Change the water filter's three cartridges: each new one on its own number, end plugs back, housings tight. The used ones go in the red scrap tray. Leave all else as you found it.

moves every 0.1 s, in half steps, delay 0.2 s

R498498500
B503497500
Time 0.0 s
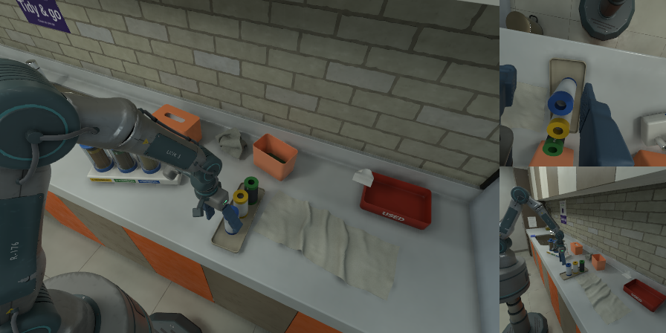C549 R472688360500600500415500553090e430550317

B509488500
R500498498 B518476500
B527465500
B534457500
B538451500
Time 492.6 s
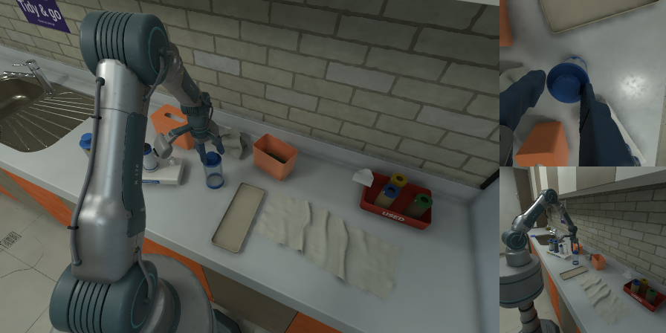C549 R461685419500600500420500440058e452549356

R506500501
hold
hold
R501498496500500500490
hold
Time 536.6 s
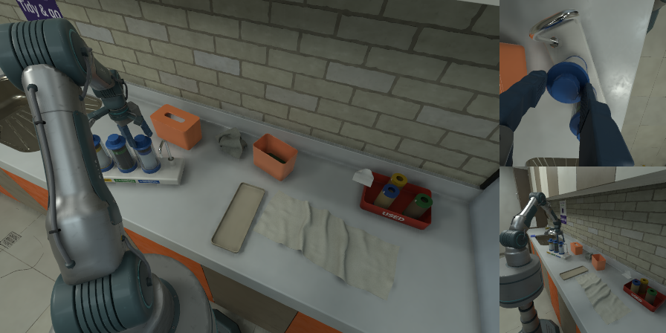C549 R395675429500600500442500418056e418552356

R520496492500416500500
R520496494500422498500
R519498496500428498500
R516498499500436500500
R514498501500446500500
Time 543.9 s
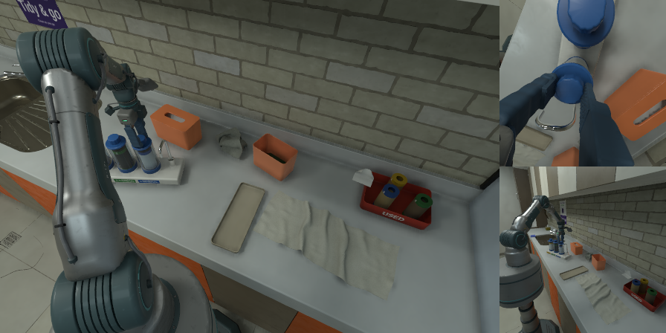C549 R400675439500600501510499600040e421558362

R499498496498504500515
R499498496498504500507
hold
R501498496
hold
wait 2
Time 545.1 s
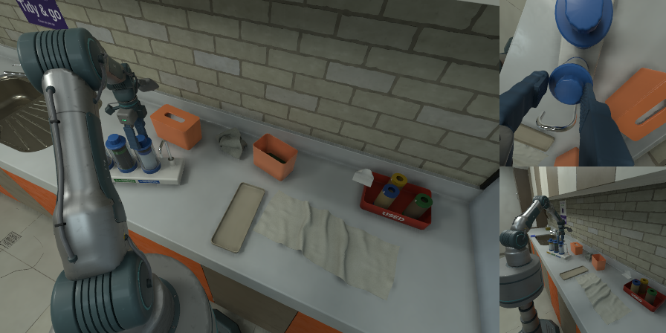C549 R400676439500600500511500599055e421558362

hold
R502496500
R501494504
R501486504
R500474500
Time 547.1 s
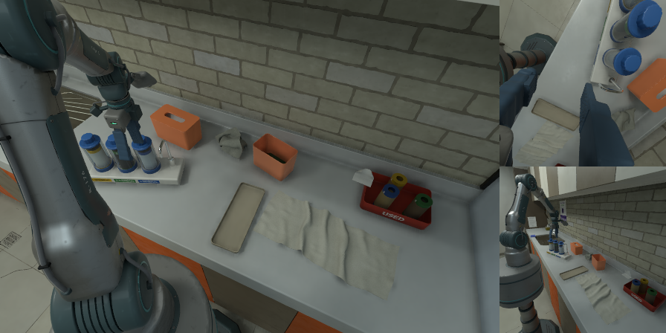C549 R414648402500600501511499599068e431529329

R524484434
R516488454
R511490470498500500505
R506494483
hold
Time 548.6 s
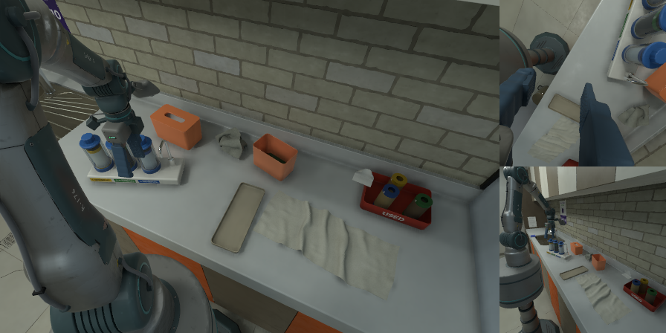C549 R420644385500600499511501599070e436521311

hold
hold
hold
hold
hold
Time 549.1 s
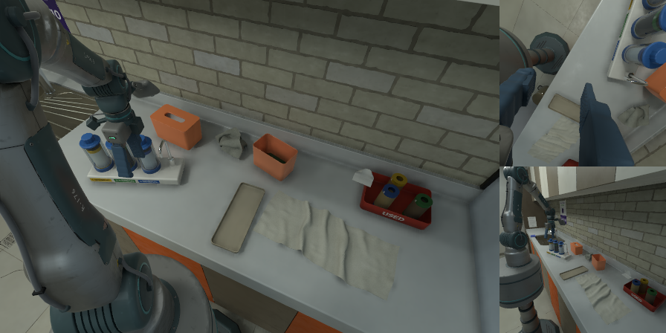C549 R420644385500600500511501599070e436521311

done
